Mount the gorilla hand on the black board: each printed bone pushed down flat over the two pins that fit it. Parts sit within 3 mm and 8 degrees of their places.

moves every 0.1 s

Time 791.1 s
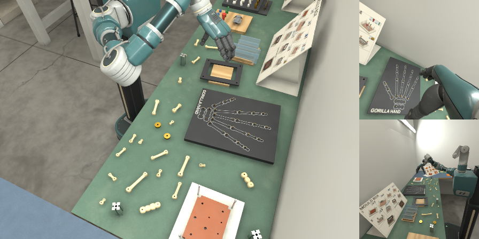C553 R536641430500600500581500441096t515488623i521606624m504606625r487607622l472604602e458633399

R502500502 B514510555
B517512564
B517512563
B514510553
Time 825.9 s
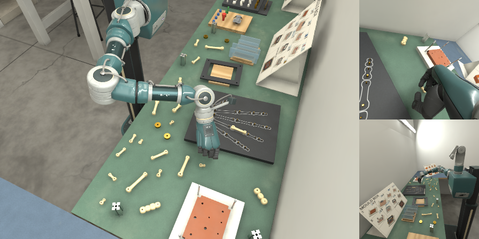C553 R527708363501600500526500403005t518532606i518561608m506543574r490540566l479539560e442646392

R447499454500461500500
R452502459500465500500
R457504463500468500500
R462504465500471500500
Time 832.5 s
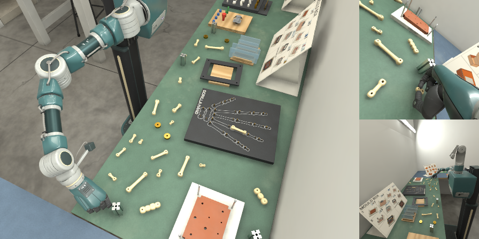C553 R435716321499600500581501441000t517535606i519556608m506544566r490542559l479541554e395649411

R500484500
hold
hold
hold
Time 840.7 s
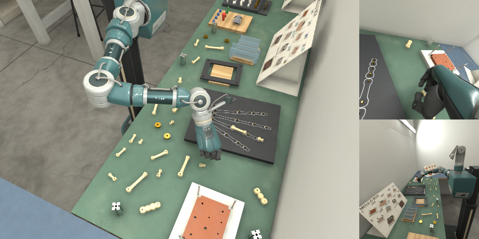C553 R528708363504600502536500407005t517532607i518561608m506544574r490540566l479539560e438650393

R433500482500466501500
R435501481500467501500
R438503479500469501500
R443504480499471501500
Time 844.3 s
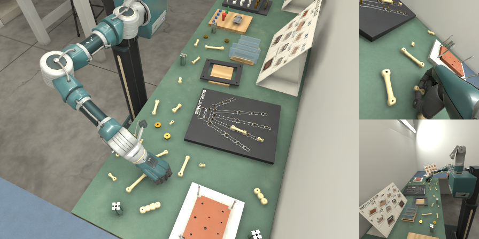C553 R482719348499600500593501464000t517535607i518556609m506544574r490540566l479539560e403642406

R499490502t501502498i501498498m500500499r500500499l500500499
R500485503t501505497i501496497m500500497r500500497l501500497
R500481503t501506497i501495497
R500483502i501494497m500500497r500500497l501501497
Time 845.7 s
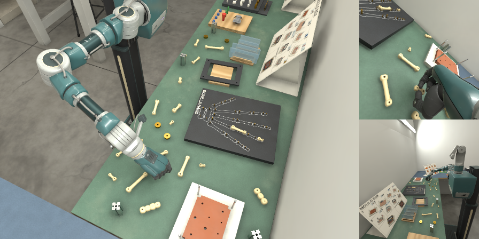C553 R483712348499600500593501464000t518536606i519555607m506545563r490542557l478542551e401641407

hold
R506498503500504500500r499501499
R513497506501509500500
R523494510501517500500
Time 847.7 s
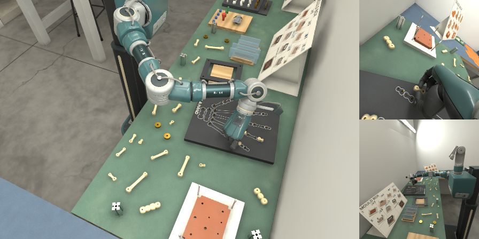C553 R556709375505600498438501422000t518536606i519555607m506545562r489543556l478542551e485658401

R514508508499512500500
R508505505499507500500t501504498
R503502503t500502499i500496498
Rt500501499i500497499m500500502r500500501l501499501
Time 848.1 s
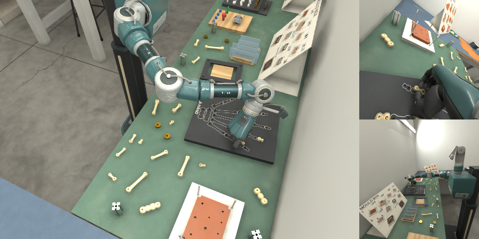C553 R559711376504600497431501428000t518535606i519555607m506545562r489543556l478542551e492660405

Rm500499503r500500502l501499502
Rt500502499m500499503
Rr500500502
R499499501499500498500
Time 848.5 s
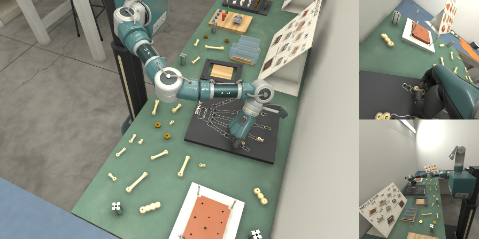C553 R559711376505600497431501427000t518535606i519555608m506544565r490542559l479541553e492660405

R500498501497501497500
R499498501497501497500
R500500502
R499501501
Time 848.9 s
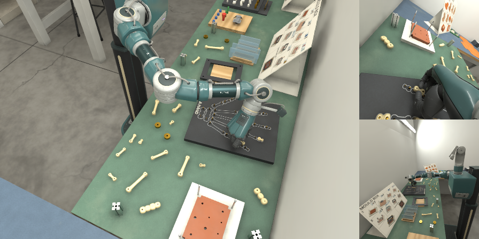C553 R560712376508599494431501428000t518535606i519555608m506544566r490542559l479541553e491660405

R499502501
R498502501
R498502502
R498501502
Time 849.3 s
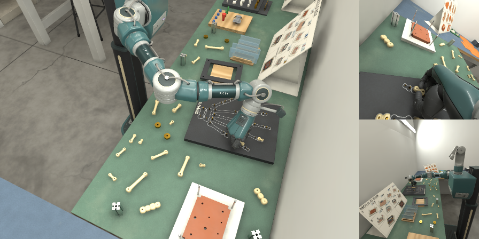C553 R559713376508600494431501428000t518535606i519555608m506544566r490542559l479541553e491661405

R499501501
hold
hold
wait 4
R498499501
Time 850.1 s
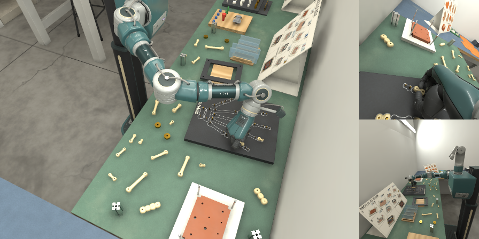C553 R559713376508600494431501428000t518535606i519555608m506544566r490542559l479541553e490661405

hold
hold
hold
R499500502
R500500502
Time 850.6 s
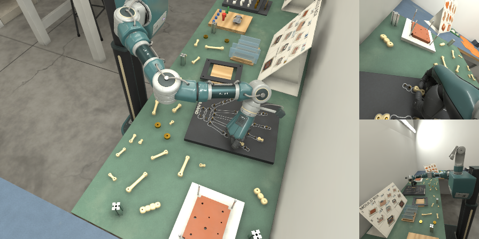C553 R559713376508600494431501428000t518534606i519555608m506544566r490542559l479541553e490661404

hold
R499500501
R499500501
R500500501
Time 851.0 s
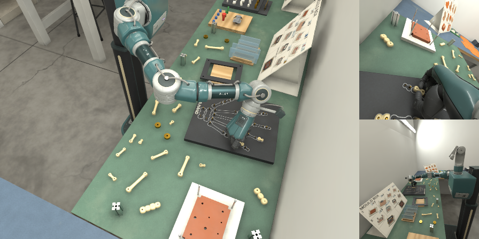C553 R559713376508600494431501428000t518534606i519555608m506544566r490542559l479541553e490661404

hold
hold
hold
R499501501
R499502501
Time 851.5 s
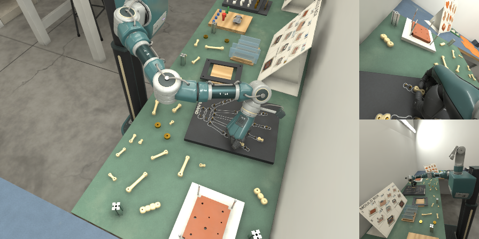C553 R559714376508600494431501428000t518534606i519555608m506544566r490542559l479541553e490661405

R499503501
R499502501
hold
hold
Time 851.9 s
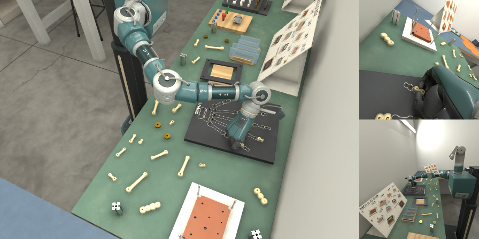C553 R559715376508600494431501428000t518534606i519555608m506544566r490542559l479541553e490662405

hold
Rt500501500i500499499
Rt499500500i500499500
Rt500499500i500501500
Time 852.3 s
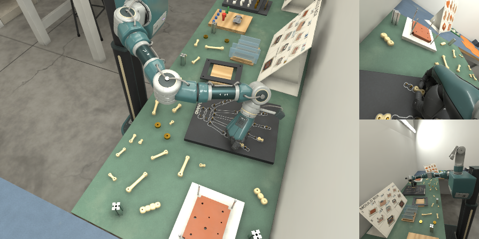C553 R559715376508600494431501428001t517534607i519555608m506544566r490542559l479541553e490662405

Rt500498500i500502500
Rt500497500i500503500
hold
R499499502i499502500
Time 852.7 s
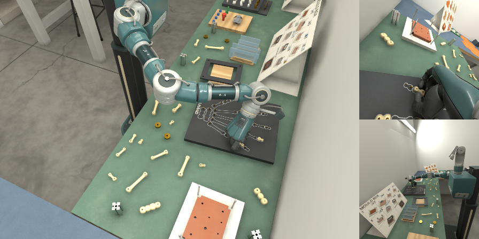C553 R559715376508600494431501428005t518531607i519558608m506544566r490542559l479541553e490662405

Rt500501500i499503500m500500504r500498503l500499502
Rt500502500m500500506r500499504l500499504
R499498501m500500502r500499505l500499504
R499495501m500500502r500499503l501499504
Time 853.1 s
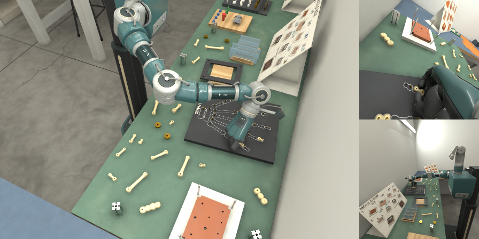C553 R559714376508600494431501428005t518532607i518561608m506544570r490541564l478539557e490662405

R499491501501500501500m500500502r500500502l500500502
R491486500501496501500m500499503r500500501l500500501
R476481498501489501500m500500502r500500501e471487483
R458483495501482501500m500500502e447488475
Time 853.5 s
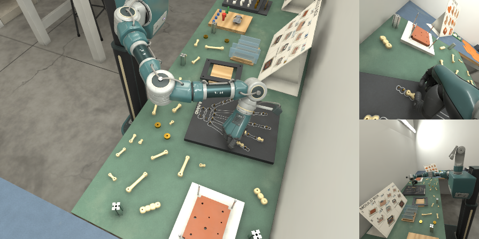C553 R553709375507600496438501422004t518533607i518561608m506543573r490540565l478539559e485659402

R444491493501477501500l501500501e430490474
R437500493501473502500
R435501494501472502500
R436501496501471502500
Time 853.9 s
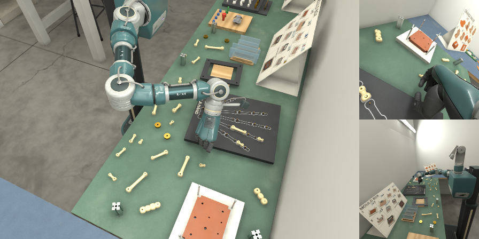C553 R528708372506600499471501404004t518533607i518561608m506543574r490540566l479539560e454655393

R437500498500472502500
R436500497500472502500
R436501495500472502500
R438503494501472501500
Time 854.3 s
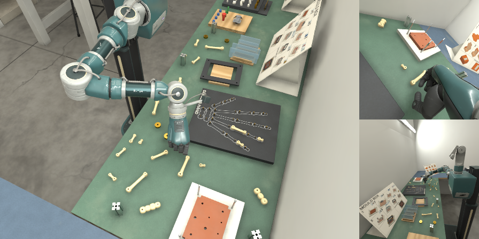C553 R502709370503600500510500401004t518533607i518561608m506543574r490540566l479539560e420646397

R441504495500474501500
R448504495500477501500e445476534
R457504496500481502500
R469503498500486501500
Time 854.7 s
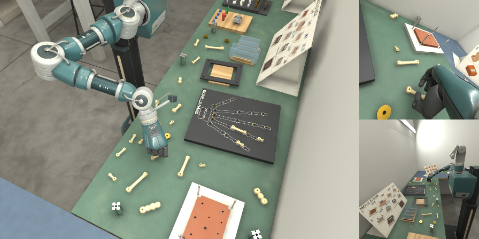C553 R483711368500600501540501408004t518533607i518561608m506543574r490540566l479539560e397636410

R479503499499491501500
R489501501499495501500
R496500501
hold
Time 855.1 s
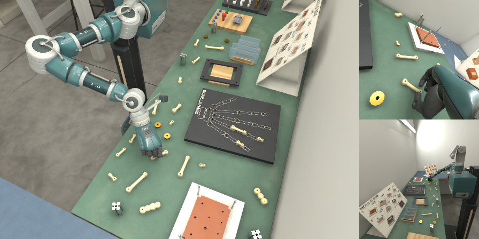C553 R478711368499600500545500411004t518533607i518561608m506543574r490540566l479539560e393633414

hold
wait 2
R501500501
hold
R501501500
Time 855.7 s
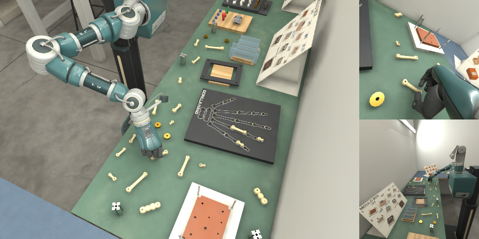C553 R478711368499600500545500411004t518533607i518561608m506543574r490540566l479539560e393634414

hold
hold
R500499502
R503502501t500497500i500503500
R509508499
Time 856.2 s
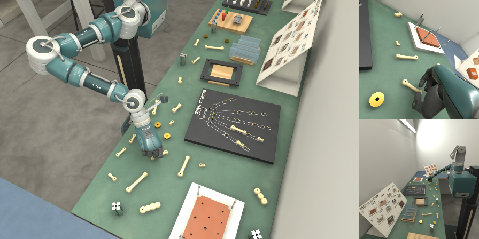C553 R479712368499600500545500411005t518532607i518562608m506543574r490540566l479539560e393634414

R511513498
R508514500
R502512501
R499511502
